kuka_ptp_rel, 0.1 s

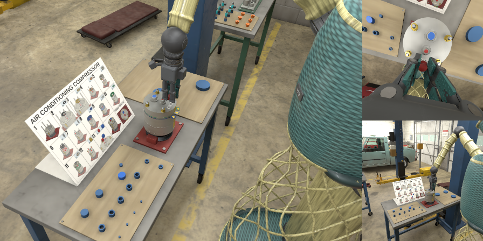R joints 136 21 19 125 114 30 84, 589 -177 222, 1 1 -100, -36 -93 -1, 18. Torso joints 831. Camera 567 762 991, -2 -72 -69, -100 -4 7

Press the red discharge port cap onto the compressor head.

GRIP(0.0)
